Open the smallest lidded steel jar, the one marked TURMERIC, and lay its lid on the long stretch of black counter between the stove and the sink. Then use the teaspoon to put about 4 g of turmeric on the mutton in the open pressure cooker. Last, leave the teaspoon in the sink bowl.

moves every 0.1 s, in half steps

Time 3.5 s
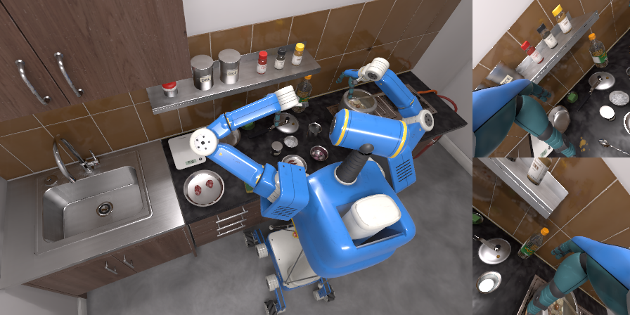C557 R641731508500600500473500596096t515488623i521606624m504606625e710727452 L545717451500600500527500404096t515512623i521394624m504394625e478697398

R499496498 L499498498
B495500500
B482500500
R501496491 L501496491 B467500500
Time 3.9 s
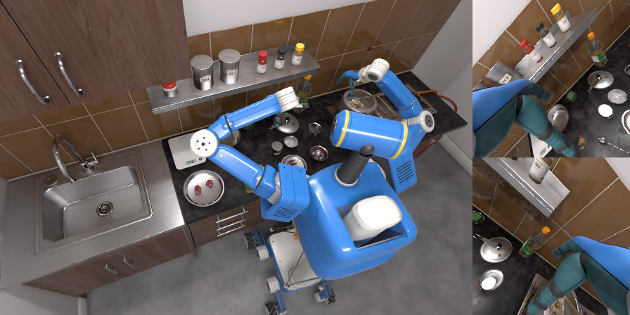C557 R641732505500600499473501596096t515488623i521606624m504606625e711727449 L545718448500600499527499404096t515512623i521394624m504394625e479697395

B455500500
B449500500
B449500500
B457500500
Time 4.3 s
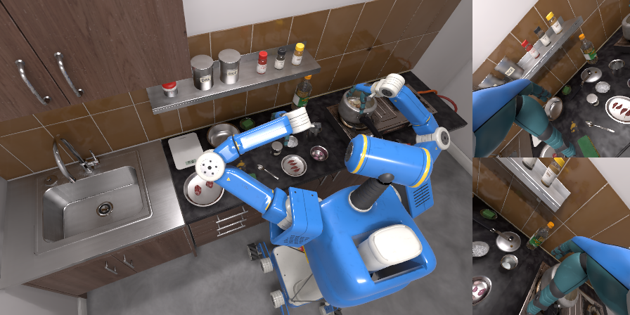C557 R648730480500600501473499596096t515488623i521606624m504606625e717727428 L552717423500600500527500404096t515512623i521394624m504394625e484697374

B470500500
B486500500
hold
hold
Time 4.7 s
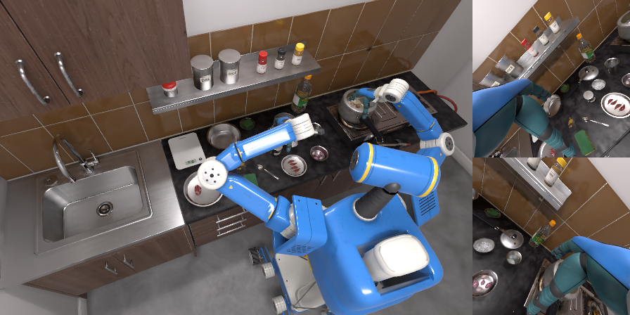C557 R649731477500600500473500596096t515488623i521606624m504606625e719728421 L553718420500600500527500404096t515512623i521394624m504394625e486697367

hold
hold
hold
hold
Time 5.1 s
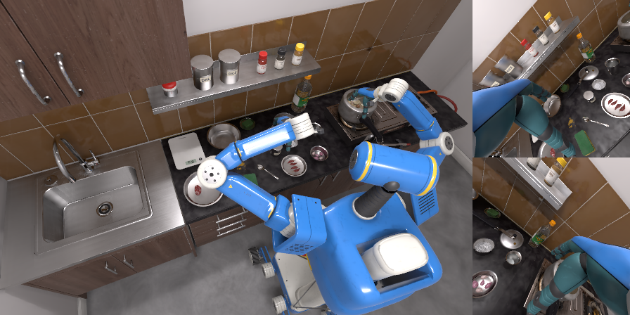C557 R650731476500600500473500596096t515488623i521606624m504606625e719727421 L553717420500600500527500404096t515512623i521394624m504394625e486697367

hold
hold
R480512497500496500500t500510501i500490501m500489500 L494518511503500492500t500490501i500510501m500511500
R457526493500492500500t500505501i500497501m500498500 L487538522506500483500t500489501i500512501m500512500
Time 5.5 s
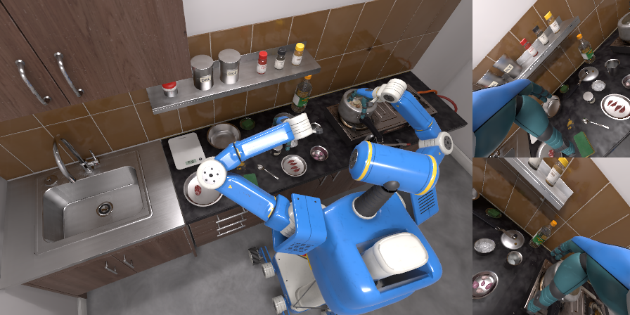C557 R647733477500600500471500596092t515493624i521600626m504601625e718728421 L553720422503600501527500404091t515506624i521401626m504400625e486698366

R430542491500486500500t500519504i500488503m500492501 L479560536508500471500t500493501i500506500m500510500
R413552491500482500500t500505500i500496500m500495500 L472576545509500467500t500496500i500503500
R403560492500480500500t500502499i500497499m500496499 L470584550512500463500t500493501i500504501m500502500
R400564491500480500500t500495498m500497499e445544536 L471588552511500462500t500498500i500502500m500501500
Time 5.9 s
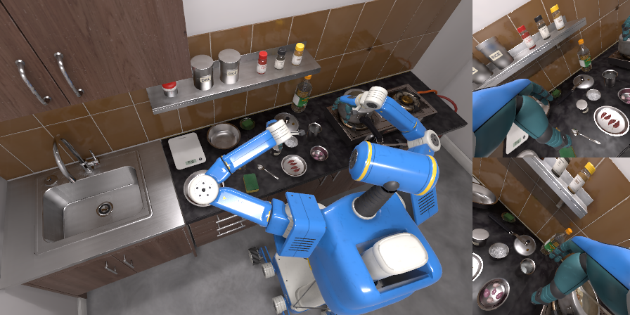C557 R630744476500600499460501592080t515500625i521595626m504596625e711734427 L549735431526596507527499404077t515498625i521407626m504406625e479710357

R402562491502480499500t500499500i500501500m500498500e442546533 L473586553513500461500t500495501i500504500m500503500
R406562489503480501500t500516501i500489501m500492500e442542529 L475586552513500463500t500502500i500498500m500501500
R406564489501480502500t500499500i500499500m500499500e441540525 L475586552513498463500i500498500m500499500
R407564491501480502500t500506500i500496500m500498500e438542522 L475588552511500462500i500498500
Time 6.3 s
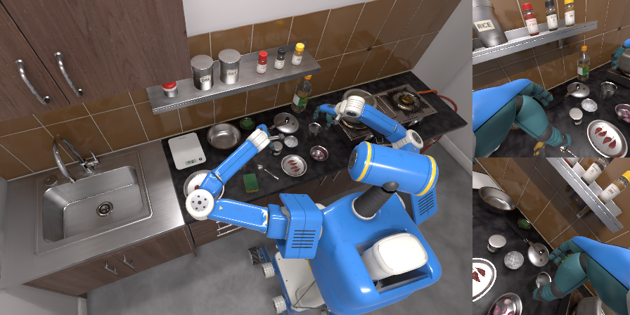C557 R611757474500600500448500585072t515505626i521591626m504592625e700742433 L545752442549586514527500404078t515499625i521407626m504407625e476722348

R405562492500480500500t500492499i500505499m500504500e435538521 L476588554511500462500t500501499m500499500
R405564492500480500500e434536517 L476590554513500463500
R405564492501480502500m500502500e432536513 L476590554513498463500
R407562491501480502500e431536510 L478590554512498463500
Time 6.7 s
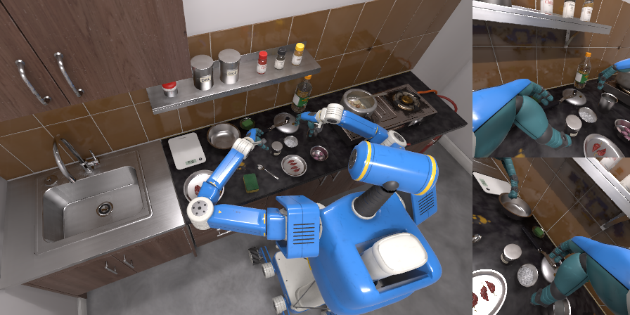C557 R592770473500600500436501577079t515500625i521594625m504594625e686749437 L541769454570569519527500404078t515499624i521406626m504407625e476736346

R407562491501480502500 L486594553510498464500
R407562491501480502500 L498600550510498466500
R411560491501480502500 L515602544508498476500
R417554491501482502500 L533600536507500484500
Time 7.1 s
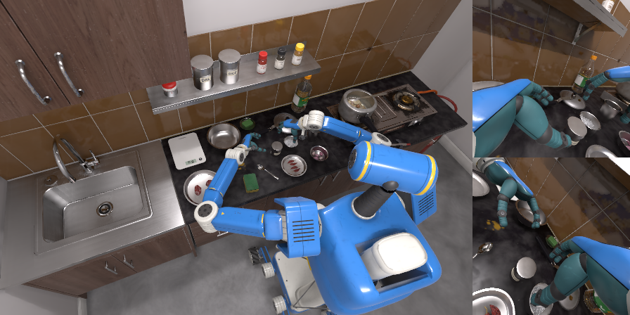C557 R573783472500600500426501568080t515499625i521594625m504594625e672754438 L542789464582552523527500404078t515500624i521406626m504407625e482755350

R437542492501486502500 L549590526503500492500e541570534
R457528495501490502500 L554582518e536552531
R480512497 L545558511
L534540506
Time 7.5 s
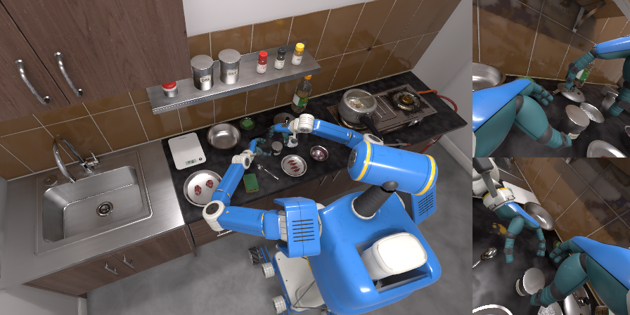C557 R565789471500600500422500563080t515499625i521594625m504594625e664757438 L551804467584550523527500404078t515500624i521406626m504407625e489766355

L520518503
hold
hold
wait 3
R506494498 L503494497
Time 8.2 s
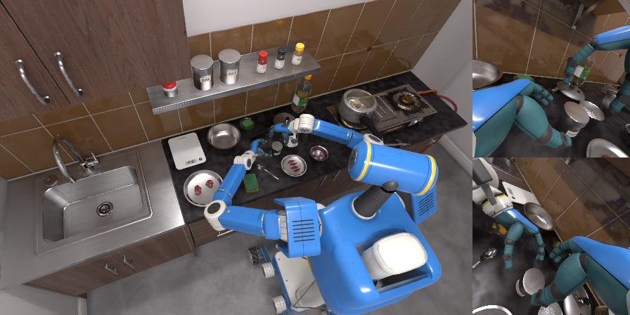C557 R565789471500600500423500563080t515499625i521594625m504594625e665757438 L552806468583550523527500404078t515500624i521406626m504407625e490768356

hold
hold
L504496499
hold
hold
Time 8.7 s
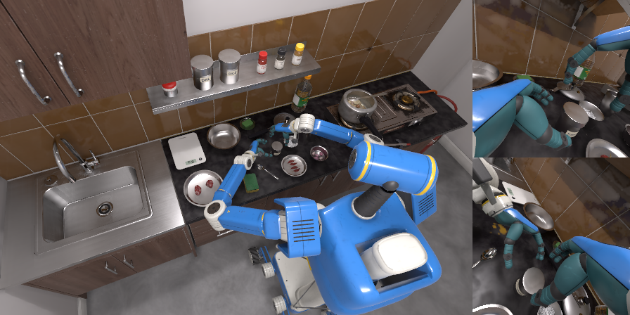C557 R566788471500600500423500563080t515499625i521594625m504594625e665756438 L552805468583550523527500404078t515500624i521406626m504407625e490768356

R502512499t500503500i500497500m500497500 L519508504t500495500i500503500m500505500
R502528499e499518492 L535518508
R502540499t500501500m500499500e498526488 L548526514i500503500
R503542501t500511500i500492500m500496500 L547526516i500499500m500501500
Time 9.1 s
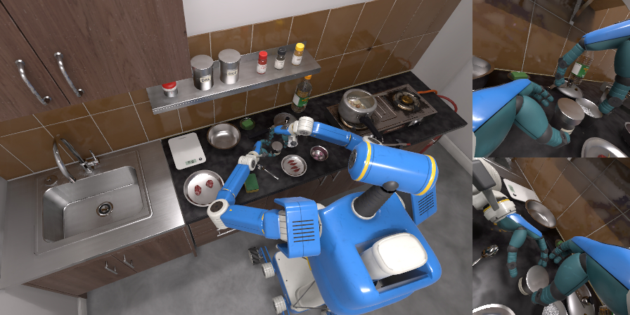C557 R565794471500600500423500563075t515502625i521591625m504592625e665759437 L559809470583550523527500404070t515495624i521409626m504411625e493770359

R503544501t500502500i500497500m500498500 L544524513t500494500i500502500m500502500
R502542499t500510500i500493500m500495500 L535520508t499500500m500501500
R501536497t500496499i500504500m500501500 L523512504t500501500
R502528499 Lm500499500
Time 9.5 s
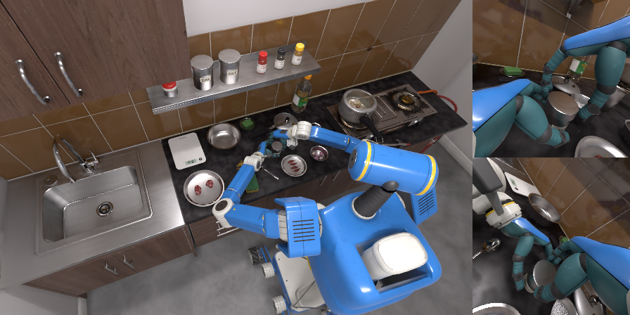C557 R565802472500600500423500563066t515507625i521588625m504589625e665763435 L564813472583550523527500404068t515494624i521411626m504412625e498775362

R501516497
Rt500497500
Li500501500
Rt500507500i500495500m500495500 Lt500494500i500499500m500505500
R502498499t500506500
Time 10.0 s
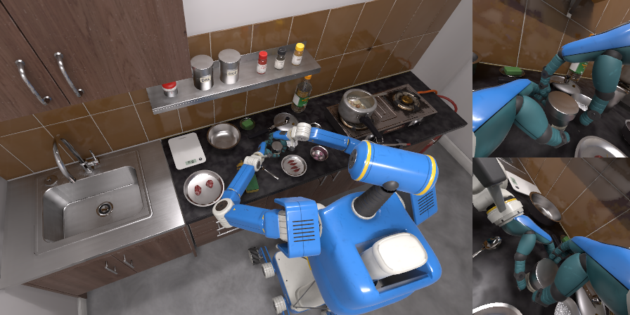C557 R565804471500600500423500563070t515504624i521589625m504589625e665764435 L564813472583550523527499404067t515494624i521411626m504412625e498775362

Rt500505500i500495500m500495500 Li500498500m500505500
Rt500505500i500495500m500495500 Lt500495500m500505500
Rt500505500i500495500m500495500 Lt500496500m500505500
Rt500505500i500495500m500495500 Lt500496500i500499500m500505500
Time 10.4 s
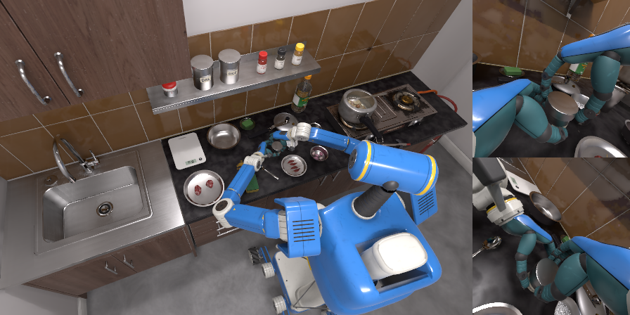C557 R565804472500600500423500563057t515511624i521583625m504583625e665764435 L564813472583550523527500404058t515487624i521409626m504419625e498775362

Rt500499500i500499500m499500500 Lt500501500m500505500
Rt501512499i500493499m500497499 Li500499500m500505500
Rt501525496i500485498m500493498 Lt500494499i500503500m500502499
Rt502535493i499479497m501489498 Lt501480497i500512500m500505498
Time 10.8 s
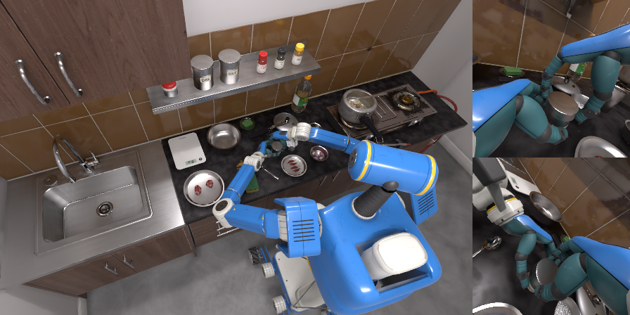C557 R565804472500600500423500563054t515512624i521581625m504581625e665764435 L564813472583550523527500404057t515488624i521409626m504423626e498775362

Rt502533493 Lt502468493i500520499m500509497
Rt503533492i499477496m500487498 Lt502469493i500518499m500511497
Rm500486497 Lt502468492i500515498m500518496
Li499515498m500519496
Lt502468491
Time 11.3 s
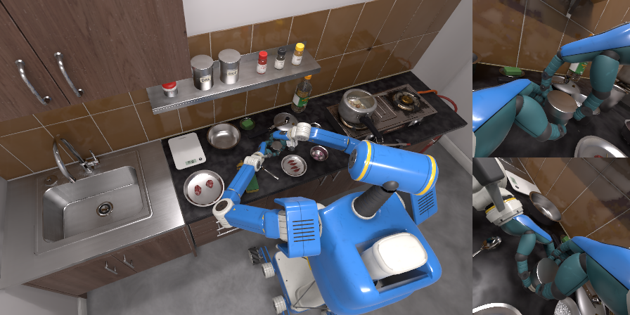C557 R565804472500600500423500563053t515514624i521582625m503582625e665764435 L564813472583550523527500404047t516483624i520420626m504422626e498775362

hold
hold
R501488497
R501478497
R501470497
